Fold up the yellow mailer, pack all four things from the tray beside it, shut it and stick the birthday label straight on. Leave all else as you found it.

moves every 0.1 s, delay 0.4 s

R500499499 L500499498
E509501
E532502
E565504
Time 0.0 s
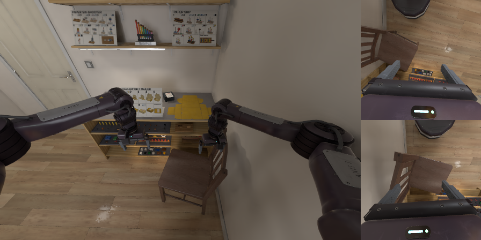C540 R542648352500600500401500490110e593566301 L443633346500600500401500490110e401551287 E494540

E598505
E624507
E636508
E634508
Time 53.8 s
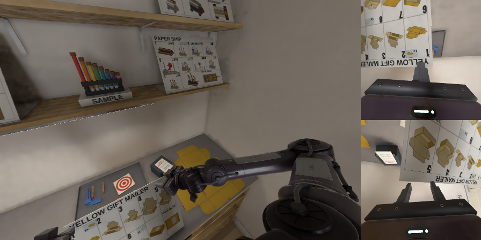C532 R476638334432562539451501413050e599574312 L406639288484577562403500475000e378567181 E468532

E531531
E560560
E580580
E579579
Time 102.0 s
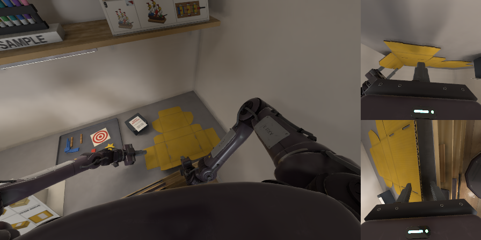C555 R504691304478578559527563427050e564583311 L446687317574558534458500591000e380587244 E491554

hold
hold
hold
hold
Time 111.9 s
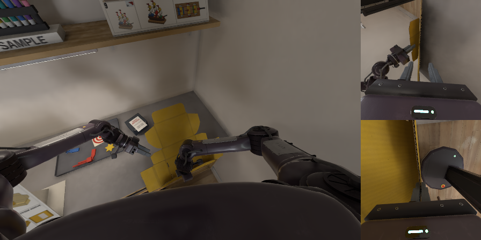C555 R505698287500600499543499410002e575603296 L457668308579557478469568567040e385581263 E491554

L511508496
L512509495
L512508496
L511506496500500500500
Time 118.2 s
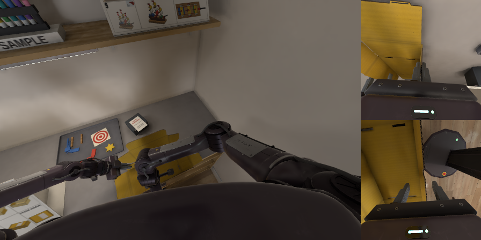C555 R469688273500600500543500410070e535599299 L426689296556579526458501591002e372573233 E491554

R503488500e499491507
R505475501e498481514
R506471501e497477516
R509474501500501500470e499476515
R521483508e509471519
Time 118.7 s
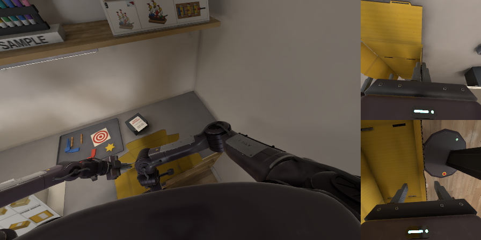C555 R469688273500600500543500410070e535599299 L426689296556579526458501591002e372573233 E491554

R533492517e521466523
R539496522e531474519 L501500500
R540498522e538484513
R539499521
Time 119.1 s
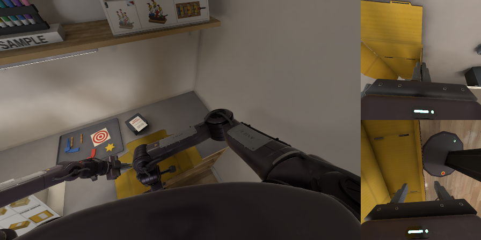C555 R472676274499600500542501409070e535590305 L426688296556579526458501591002e373573233 E491554

R538498521
R538497520
R538497519
R539497519
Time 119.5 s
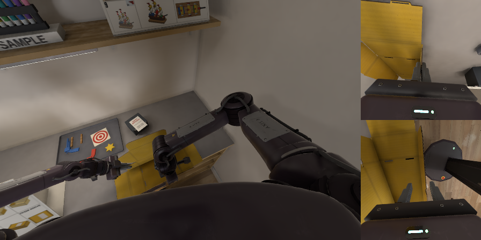C555 R490674284499600500542500409040e552577314 L426688296556579526458501591002e372573233 E491554

R539496520
R539497521
R539498521
R540499521
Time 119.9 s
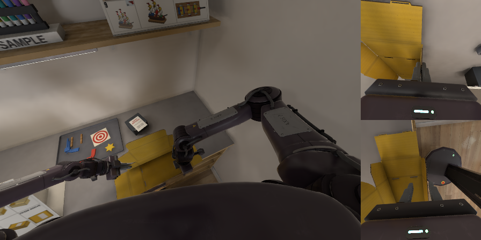C555 R507673294500600500542500409040e571572314 L426688296556579526458501591002e372573233 E491554

R537499519
R523498511
R508499503
hold
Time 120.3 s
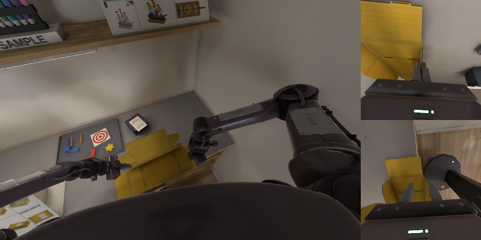C555 R524672303500600500542500409040e589567309 L426688296556579526458501591002e372573233 E491554

hold
hold
hold
L502499498505500502500
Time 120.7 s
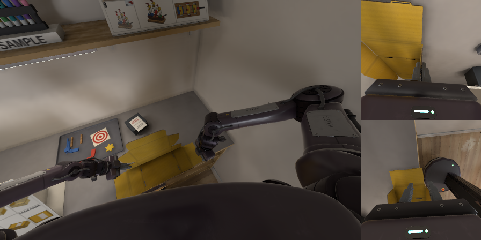C555 R529672307499600500542500409040e594565306 L426688296556579526458500591002e371573233 E491554

L502500496510500504500
L502500494511500505500
L502500494511500505500
L503501494511500505500
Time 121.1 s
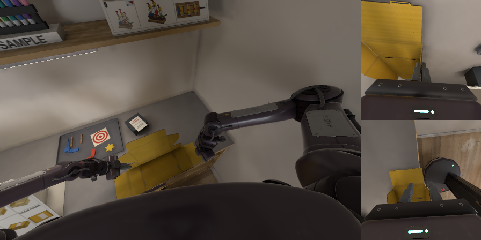C555 R529672307500600500542500409040e594565306 L426688296555579528458498591002e372573232 E491554

L503501495511500505500
L503501495510500505500
L503501496510500505500
L503502496511501505500
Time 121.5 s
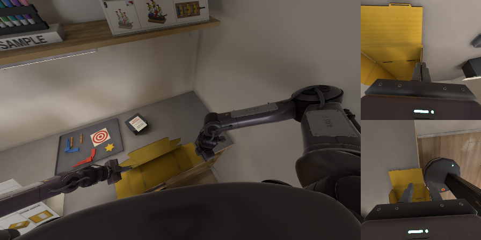C555 R529672307500600500542500409040e594565306 L426689294549577541458480588002e371572228 E491554

L503502496511501505500
L503502496510500505500
L503502496510500505500
L503502496510500505500e504510504
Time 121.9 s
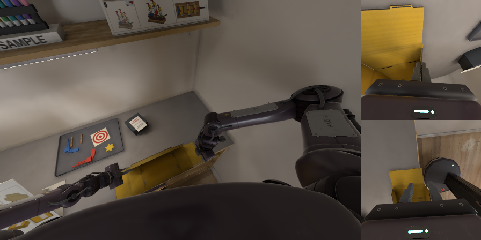C555 R529672307500600500542500409040e594565306 L427689292543573553460463584002e371573226 E491554

L502503496509501505500
L502502496509501504500
L502503496509500504500
L502503497509500504500
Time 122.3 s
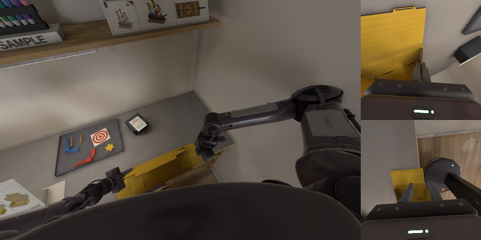C555 R529672307500600500542500409040e594566306 L428690291538567564463447577002e373577226 E491554

L502503497508500504500
L502503497508500503500
L502503497507500503500
L502502497504500502500
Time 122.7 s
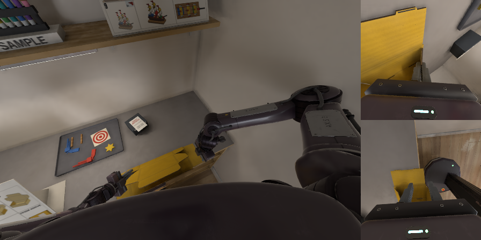C555 R529673307500600500542500409040e594566307 L429691290534561572467436570002e374581226 E491554

hold
hold
hold
hold
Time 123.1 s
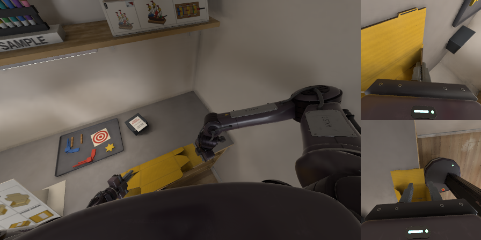C555 R529673307500600500542500409040e594566307 L429692289531554578471427562002e377587226 E491554

L501502498503500501500
L502503497505500502500
L502503497505500502500
L502503496505500502500
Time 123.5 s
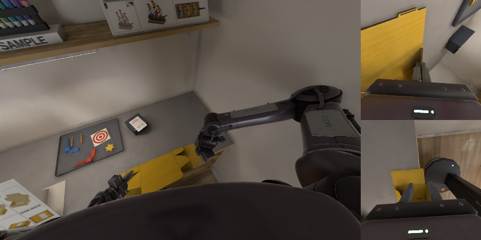C555 R529673307500600500542500409040e594566306 L429692289531554578471427562002e377587226 E491554

L502503496504500502500
hold
hold
hold
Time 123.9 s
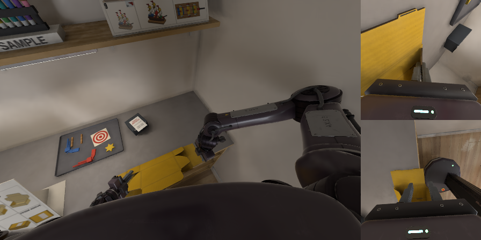C555 R529673307500600500542500409040e594566306 L429692289530550581473423558003e378589226 E491554

hold
L502502499495500497500
L501500501489500495500
L501499502487500494500
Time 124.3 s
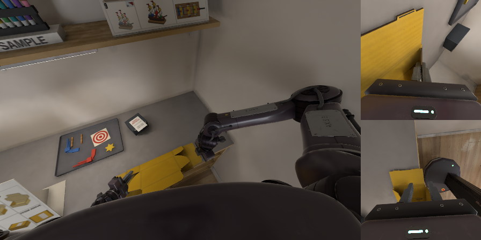C555 R529673307500600500542500409040e594566307 L429692288529549582473422556003e379590226 E491554

L500498504486500493500
L500497505485500492500
L500498505485500493500
L499498505485500493500
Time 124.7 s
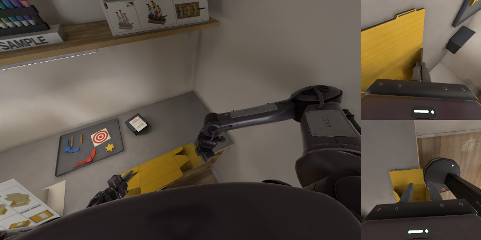C555 R529673307500600500542500409040e594566307 L429692289532558575469431566002e375584226 E491554

L499498505485500493500
L499498504485500493500
L499499504485500493500
L498499504485500494500
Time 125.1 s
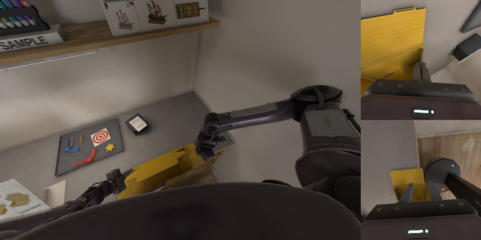C555 R529673307500600500542500409040e594566307 L428690291538567563463448577002e373578226 E491554

L498499504485500494500
L498500504485500494500
L498500503486499494500
L499501503486499495500
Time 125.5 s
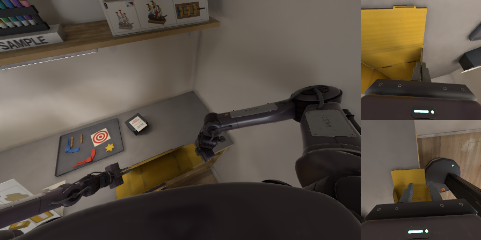C555 R529673307500600500542500409040e594566307 L427689293548576545459474587002e371573228 E491554

L499501502487499495500
L501500499492493497500
L504500495496486500500
L505500493499483501500
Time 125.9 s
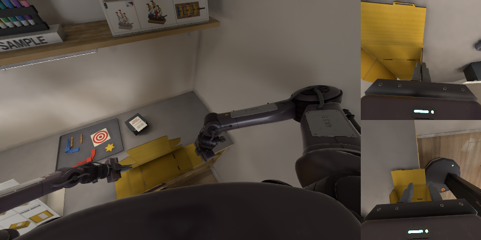C555 R529673307500600500542500409040e594566306 L426689295555578531457494590002e371573231 E491554

L505500492499482501500
L505499493499482501500e499497495
L506499495499483501500
L506500496499483501500
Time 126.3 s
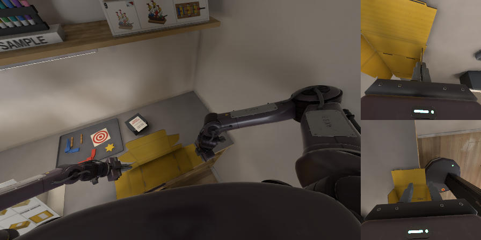C555 R529673307500600500542500409040e594566306 L427689294552579532443504582002e372573230 E491554

L505500494499483501500
L505500494499483501500
L505500496499483501500
L506500497500483501500
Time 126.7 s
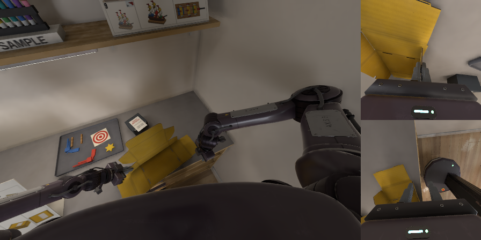C555 R529673307500600500542500409040e594566306 L429689292541580544423505564002e371572227 E491554

L507500497500483501500
L507500498499483501500
L508500499499483501500
L508500499500483501500
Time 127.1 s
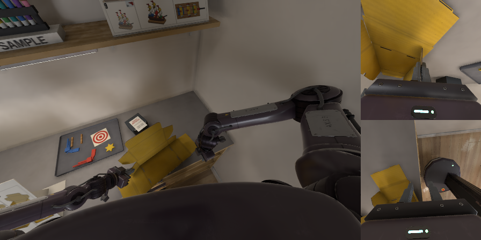C555 R529673307500600500542500409040e594566307 L431689291528581552409504542002e372574226 E491554

L508500498500483501500
L508500499499483501500
L508500500499484501500
L508500499499484501500e509519509
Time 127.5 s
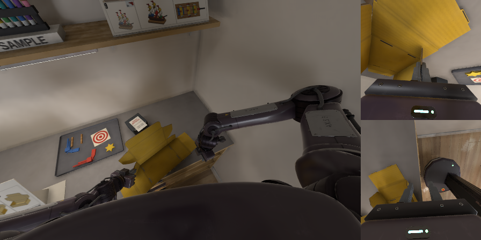C555 R529673307500600500542500409040e594566307 L433688290514581557402503520002e373578227 E491554

L508500499499483501500e511521510
L507500500499483501500e513522509
L506500501500483501500e515522509
L506500501500483502500
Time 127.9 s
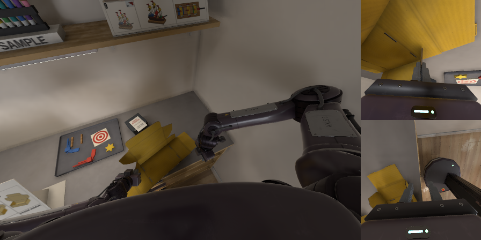C555 R529672307500600500542500409040e594566307 L437688290496582558400502491002e377587229 E491554

L506500501499485501500
L504500500499491501500
L502500499
hold
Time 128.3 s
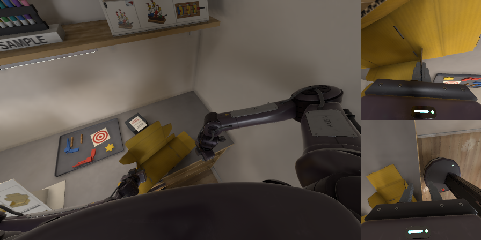C555 R529672307500600500542500409040e594566306 L439688291480582554406501465002e383597233 E491554

hold
R489498513496497505500
R479497528492494510500
R476496534491493511500
